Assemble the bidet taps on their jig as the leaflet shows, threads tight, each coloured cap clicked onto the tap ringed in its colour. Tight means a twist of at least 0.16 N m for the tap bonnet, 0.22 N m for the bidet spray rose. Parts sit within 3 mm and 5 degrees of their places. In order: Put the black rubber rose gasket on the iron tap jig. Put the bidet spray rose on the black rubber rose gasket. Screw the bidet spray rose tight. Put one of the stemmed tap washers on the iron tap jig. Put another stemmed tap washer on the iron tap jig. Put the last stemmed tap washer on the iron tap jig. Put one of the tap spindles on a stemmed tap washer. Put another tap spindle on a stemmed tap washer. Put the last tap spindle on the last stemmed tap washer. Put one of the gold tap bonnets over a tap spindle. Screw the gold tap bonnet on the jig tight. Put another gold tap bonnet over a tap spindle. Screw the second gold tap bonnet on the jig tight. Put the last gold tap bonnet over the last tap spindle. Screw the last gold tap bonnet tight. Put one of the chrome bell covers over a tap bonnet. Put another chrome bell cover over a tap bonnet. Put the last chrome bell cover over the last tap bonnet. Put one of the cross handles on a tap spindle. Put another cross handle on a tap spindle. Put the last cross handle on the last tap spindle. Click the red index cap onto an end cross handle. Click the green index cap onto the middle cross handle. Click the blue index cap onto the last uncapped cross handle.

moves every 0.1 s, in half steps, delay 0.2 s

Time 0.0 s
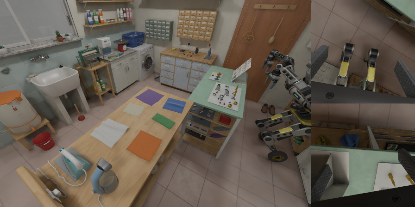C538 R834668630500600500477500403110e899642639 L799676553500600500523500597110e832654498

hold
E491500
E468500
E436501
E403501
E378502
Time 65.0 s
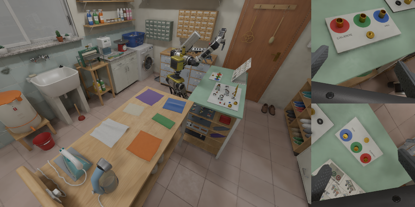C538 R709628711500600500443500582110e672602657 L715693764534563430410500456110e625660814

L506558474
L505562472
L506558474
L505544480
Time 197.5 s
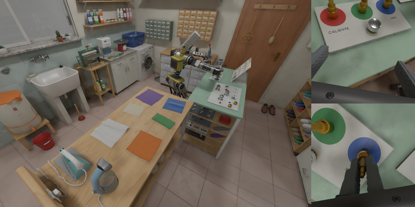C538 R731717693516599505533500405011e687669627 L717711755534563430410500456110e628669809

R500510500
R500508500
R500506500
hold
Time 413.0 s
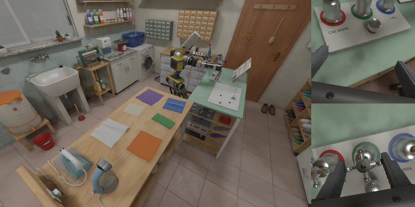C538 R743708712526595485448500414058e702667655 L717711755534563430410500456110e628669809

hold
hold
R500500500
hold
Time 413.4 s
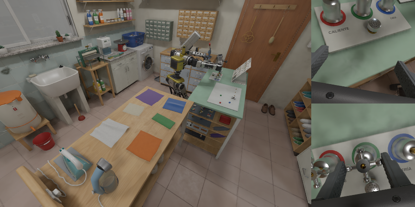C538 R744708712526595485448500414058e702667655 L717711755534563430410500456110e628669809

hold
R500502500
Re500494498
R500502500
R500502500
hold
R500504500
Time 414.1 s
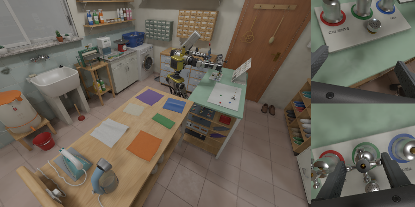C538 R744708712526595485448500414058e702666655 L717711755534563430410500456110e628669809

hold
hold
hold
R500502500
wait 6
R500504500
hold
hold
R500504500498496500500
R500504500498494500500
R500504500500502500500
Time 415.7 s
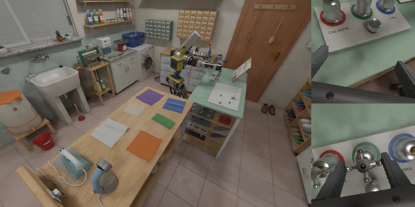C538 R744708712526595485448500414058e702666655 L717711755534563430410500456110e628669809

R500504500500514500500
R500504500500508502500
R500506500500496502500
R500506500500494500500
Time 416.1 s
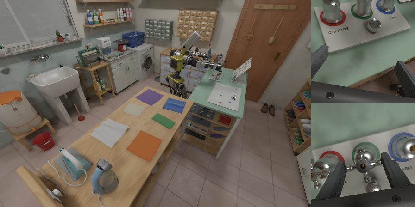C538 R743708712525595484445500416058e702667655 L717711755534563430410500456110e628669809

hold
hold
R502502500
R502508500
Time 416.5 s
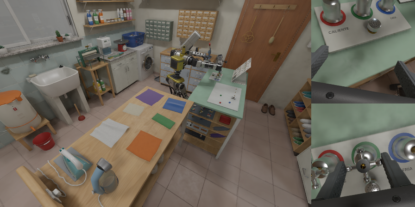C538 R743709712525595484448500415058e702667655 L717711755534563430410500456110e628669809

R500510500500498500500
R500510500
R500508500
R500508500
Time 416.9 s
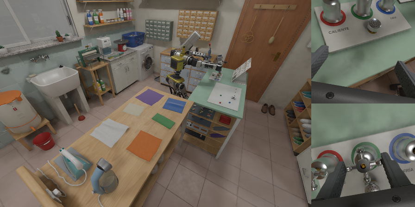C538 R744711712526595485449500414058e702667655 L717711755534563430410500456110e628669809

R500506502
R500508500
R500510500
R500512500
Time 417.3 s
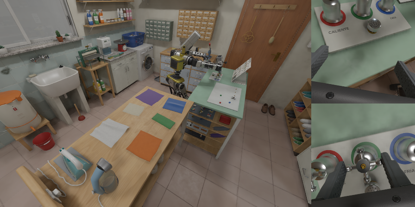C538 R744712713526595485449500414058e702668655 L716711755534563430410500456110e628669809

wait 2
R500506500
R500502500
R500500500
R500500500500500500514
R500500500500500500512
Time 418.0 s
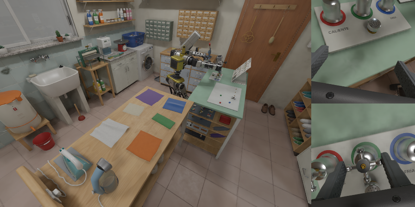C538 R744712713526595485449500414058e702668655 L717711755534563430410500456110e628669809

hold
hold
hold
hold
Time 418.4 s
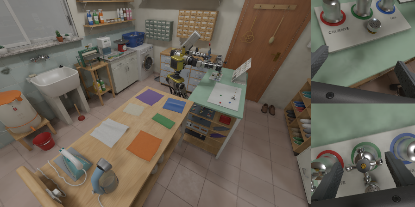C538 R744712713526595485449500414070e702668655 L717711755534563430410500456110e628669809

R500490500
R498476499500500500505
R499456496
R499444488
R494454458500504500500
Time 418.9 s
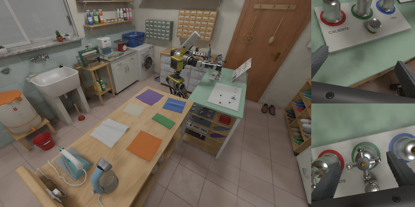C538 R743707712526595485449500414075e702666655 L717711755534563430410500456110e628669809

R486474429500510500500
R486488413500512500500
R485496409500510502503
R486500411500510502500
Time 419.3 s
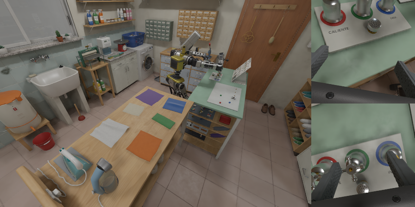C538 R741700699525595483444500417075e698664644 L717711755534563430410500456110e628669809

R485502413500510500497
R485500413498512500500
R484500411498512500500
R490504410500512500500
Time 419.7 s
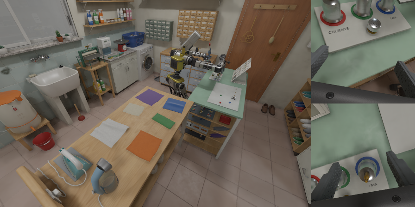C538 R738700679523595481437500422075e689663629 L717711755534563430410500456110e628669809

R495508406500516500500
R500510407500518500500
R501510411500516500500
R501510413500516500500e457498467
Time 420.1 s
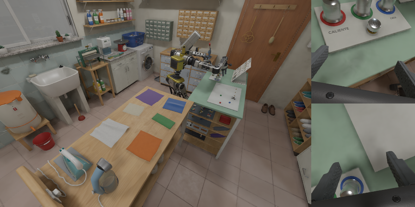C538 R736701659521595479429500430075e678660617 L717711755534563430410500456110e628669809

R501510413500518500500e460500473
R501512411498518500500e463496476
R500510409498516500500e464492478
R500510409500516500500e468494481
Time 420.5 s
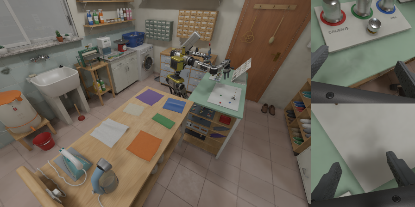C538 R737703642519595477422500438075e671660612 L717711755534563430410500456110e628669809

R501508411500518500500
R501510411500518500500
R501514411500516500500
R502514411500516500500
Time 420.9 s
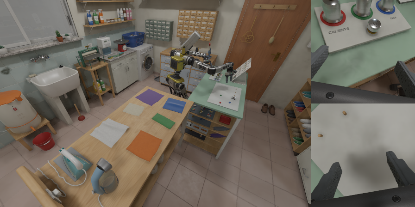C538 R737705622515596474414500449075e663659608 L717711755534563430410500456110e628669809

R502514409500518500500
R502514411500518498500
R501512413498516499500
R501510411498516500500
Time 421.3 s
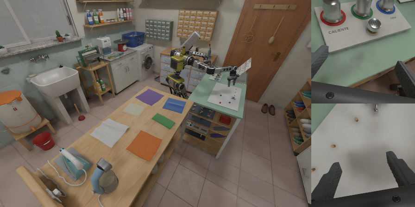C538 R737709600511596473408500462075e659657606 L717711755534563430410500456110e628669809

R501510413500516500500e511508503
R502522419500516498500e518512506
R502538427500514498500
R501548446498510500500
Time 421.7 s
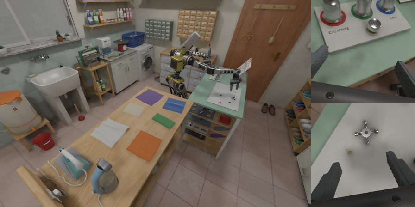C538 R737711583508596472404500472075e660658606 L717711755534563430410500456110e628669809

R501548463498506500500
R501540479
R501526487500502500500
hold
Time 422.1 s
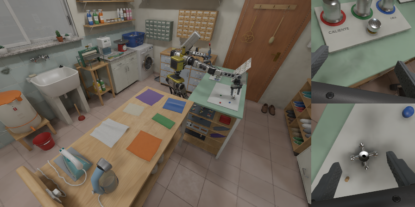C538 R737722572506595471402500479075e666660609 L717711755534563430410500456110e628669809

hold
R500500500
hold
R500502500500500500503
R500510502
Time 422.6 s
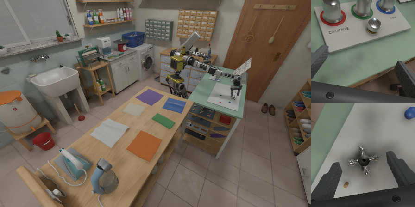C538 R737723571506596471402500479075e666660609 L717711755534563430410500456110e628669809

R499522502500502500494
R498530500
R500532498500500500496
R502528500
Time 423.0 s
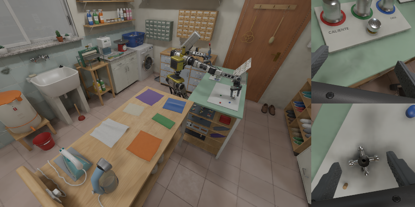C538 R737727571506596471402500480072e667660610 L717711755534563430410500456110e628669809

R500520502
R500510500
R500504500
hold
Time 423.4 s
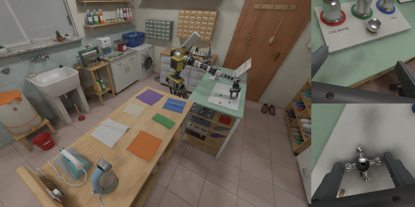C538 R737732571506596471402500480068e668661610 L717711755534563430410500456110e628669809

R500502500500500500494
hold
R500502500500500500494
hold
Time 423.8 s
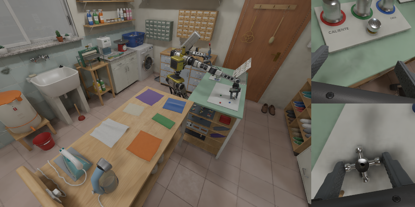C538 R737732571506595471402500480062e668661610 L717711755534563430410500456110e628669809

R500502500500500500494
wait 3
R500490502
R499476502
R499454502
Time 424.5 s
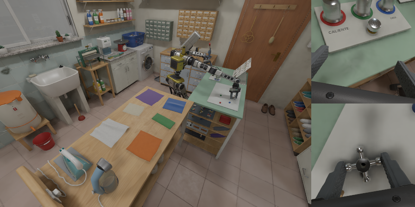C538 R737731572506595471402500480058e668661610 L717711755534563430410500456110e628669809

R498438509
R496438532500494500500
R493448555500490500500e465494482
R491462572500484500500
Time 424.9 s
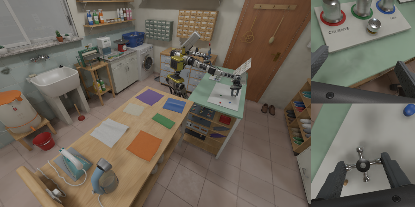C538 R737721573506595471402500480058e665659609 L717711755534563430410500456110e628669809

R492476582500482500500
R491482587500480502500
R492480591502480501500
R492482591502480501500
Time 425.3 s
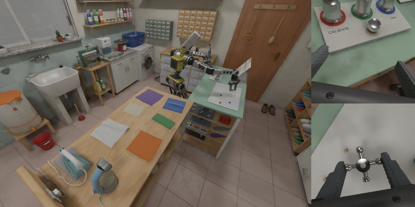C538 R735713592511595472406500466058e657657605 L717711755534563430410500456110e628669809

R494484590500480500500
R496482592500480500500
R496482592500480502500e514508505
R496482592500480502500
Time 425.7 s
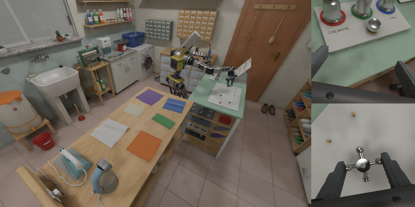C538 R734710609514595473411500454058e656657605 L717711755534563430410500456110e628669809

R496480592502480500500
R492478593502480500500
R490478591500480502500
R491480587500480502500
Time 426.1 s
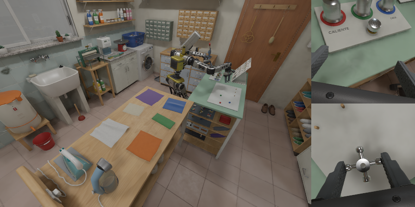C538 R732704632519595476421501439058e661658607 L717711755534563430410500456110e628669809

R490482583500480500500
R492482584500480500500
R495486588500480500500
R500492593500484500500
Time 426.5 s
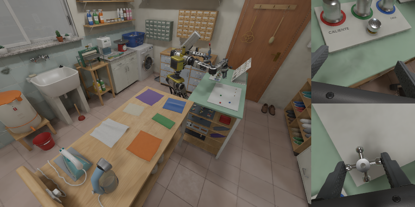C538 R730701649521595479430500429058e667659609 L717711755534563430410500456110e628669809

R505494594500486500500
R504496592500486502500
R504496590502488500500
R503496588502488500500
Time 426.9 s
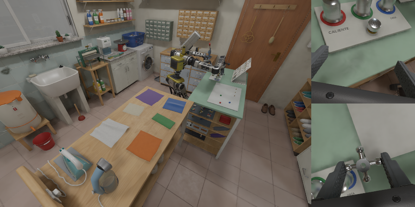C538 R731699671523595482440499420058e682662621 L717711755534563430410500456110e628669809

R502498582500488500500e547502554
R500506566500492500500e533498543
R501512545500494500500
R500520525
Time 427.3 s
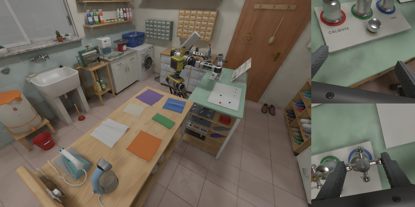C538 R731699689525595484446500416058e692663632 L717711755534563430410500456110e628669809

R499524511
R499524502
R500522500
hold
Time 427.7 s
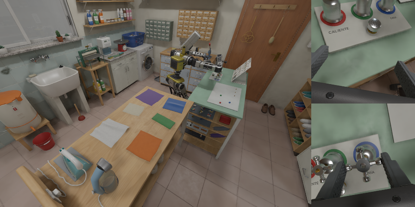C538 R731704692525595484448500415058e693664634 L717711755534563430410500456110e628669809

R500504498
hold
R500500500
hold
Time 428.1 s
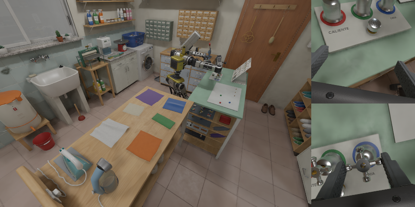C538 R731705692525596484448500415058e693664634 L717711755534563430410500456110e628669809

R500502500
R498506500
R498510500
R500508500
R500506500
R500506500
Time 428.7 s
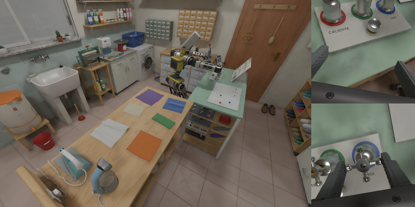C538 R731707692525596484448500415058e693665634 L717711755534563430410500456110e628669809

R500504500
hold
hold
R500500500500498500500
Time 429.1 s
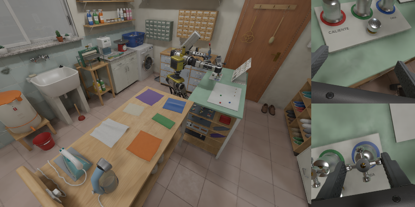C538 R731708692525596484448500415058e693665634 L717711755534563430410500456110e628669809

hold
R500502500500498500500
R500504500
R500504500
R500504500
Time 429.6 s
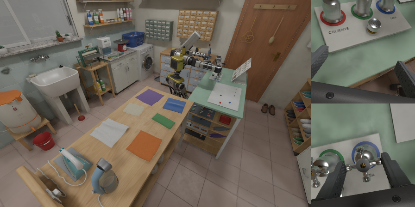C538 R731708692525596485449500414058e692665633 L717711755534563430410500456110e628669809

hold
R500502500
R500502500
hold
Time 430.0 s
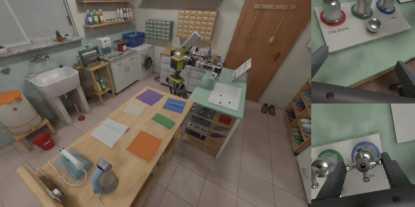C538 R731709692525596485449500414058e692665633 L717711755534563430410500456110e628669809

hold
hold
R500504500500500500492
R500508500
R500508500
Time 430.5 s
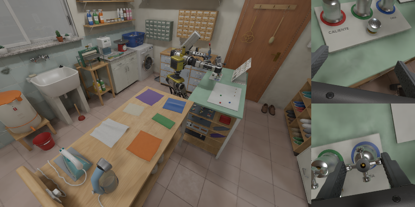C538 R731709692525596485449500414058e692665633 L717711755534563430410500456110e628669809

R500508500
R498508500
R498508499
R500508498
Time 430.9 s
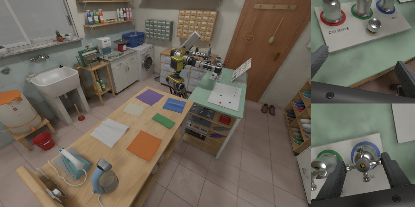C538 R731711692525596485449500414058e692666633 L717711755534563430410500456110e628669809

R500508500
R500510500
R500512500
hold
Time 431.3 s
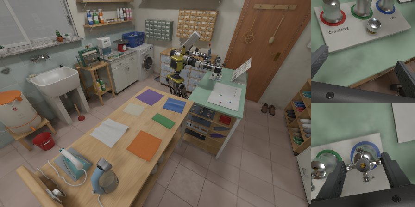C538 R731712692526595485449500414058e692666633 L716711755534563430410500456110e628669809

hold
R500508498
R500504500
R500502500
R500502500500500500514
R500502500500500500512
hold
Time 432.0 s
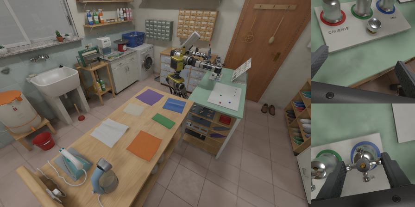C538 R731712692525595485449500414058e692666633 L717711755534563430410500456110e628669809

hold
hold
hold
R500488500
R498472500500500500505
